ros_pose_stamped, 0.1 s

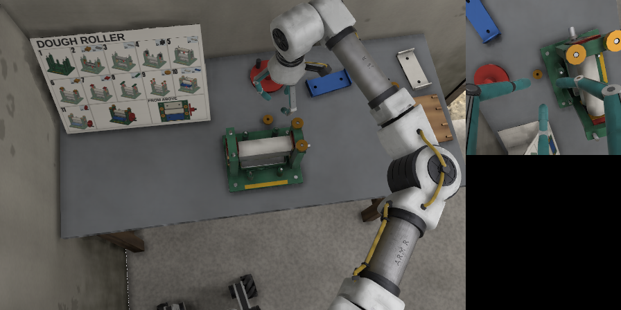R 601 -364 191, -1 0 -100, -52 86 1, 43, tips 0 -28 200, 24 14 200, -24 14 200. Base. Camera 182 -110 1179, 30 -9 -95, -30 -95 0
pose: {position: {x: 0.6012, y: -0.3643, z: 0.1907}, orientation: {x: 0.268, y: -0.963, z: -0.003, w: 0.002}}
gripper: {position: 0.0432}
thumb: {thumb_x: 0.0000, thumb_y: -0.0284, thumb_z: 0.1998}
index: {index_x: 0.0245, index_y: 0.0140, index_z: 0.1995}
middle: {middle_x: -0.0238, middle_y: 0.0136, middle_z: 0.1996}
base: {forward: 0.0000, left: 0.0000, turn_left: 0.000}

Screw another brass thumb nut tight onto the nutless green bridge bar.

pose: {position: {x: 0.6176, y: -0.3576, z: 0.1605}, orientation: {x: 0.520, y: -0.854, z: 0.000, w: -0.001}}
gripper: {position: 0.0434}
thumb: {thumb_x: 0.0000, thumb_y: -0.0283, thumb_z: 0.1998}
index: {index_x: 0.0245, index_y: 0.0141, index_z: 0.1995}
middle: {middle_x: -0.0234, middle_y: 0.0144, middle_z: 0.1994}
base: {forward: 0.0000, left: -0.0001, turn_left: 0.000}
